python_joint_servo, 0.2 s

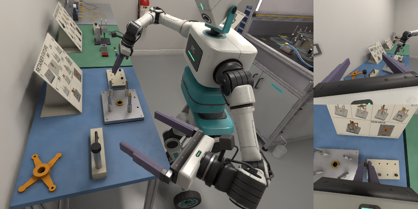R joints 94 52 -92 117 -109 79 64, 502 -207 140, 40 2 -92, 6 -100 0, 14. L joints -13 47 61 106 -57 81 -45, 396 435 344, 73 -68 -7, -68 -74 2, 128. Torso joints 363. Base. Camera 446 761 709, -17 -75 -64, -99 13 11
right.servo_j([1.634, 0.915, -1.611, 2.048, -1.897, 1.377, 1.111])
right.gripper.move(0.014)
left.servo_j([-0.219, 0.818, 1.056, 1.843, -1.002, 1.408, -0.780])
left.gripper.move(0.128)
torso.move(0.363)
base.move(0.000, 0.000, 0.000)

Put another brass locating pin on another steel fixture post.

right.servo_j([1.652, 0.795, -1.575, 1.991, -1.861, 1.392, 1.070])
right.gripper.move(0.000)
left.servo_j([-0.219, 0.817, 1.057, 1.842, -1.001, 1.409, -0.782])
